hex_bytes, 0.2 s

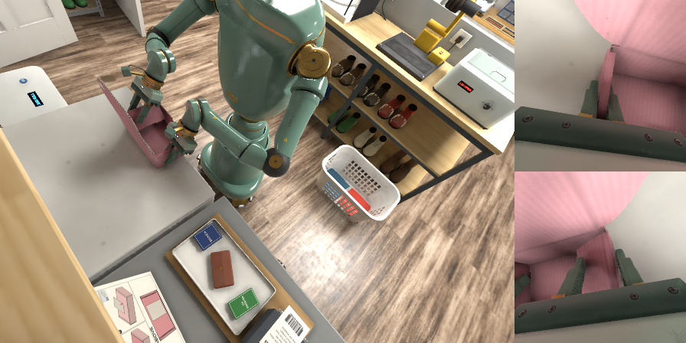R -279 723 604, -42 77 -48, -67 10 74, 48. L -151 760 458, -45 79 -41, -66 1 75, 10. Base. Camera 785, 19 85 50, 98 -22 0

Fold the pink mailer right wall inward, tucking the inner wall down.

7A08428716E67F2715913800800800800800800EC6800800800
